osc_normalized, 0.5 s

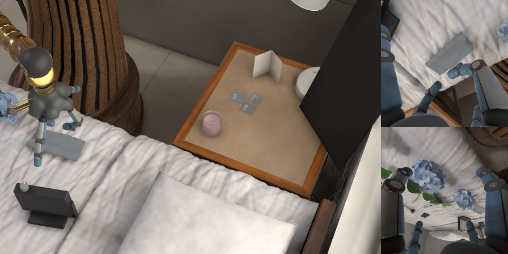R 439 -52 275, 38 20 -90, -4 98 20, 195, tips 0 -110 179, 109 0 179, 0 109 179, -109 0 179. L 509 396 186, 0 0 -100, 18 -98 0, 26, tips 0 23 163, 146 0 158, 0 -23 163, -143 0 160. Camera 1216 1197 1507, -53 -27 -80, -43 90 -1

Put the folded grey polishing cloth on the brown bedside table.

[0.001, 0.002, 0.000, 0.000, 0.000, 0.000, -1.00, 0.000, 0.000, 0.000, 0.000, 0.000, 0.000, 0.000, 0.000, 0.000, 0.000, 0.000, 0.000, 0.041, 0.250, -0.486, 0.005, -0.003, 0.014, 0.73, 0.000, 0.000, 0.000, 0.000, 0.000, 0.000, 0.000, 0.000, 0.000, 0.000, 0.000, 0.000]
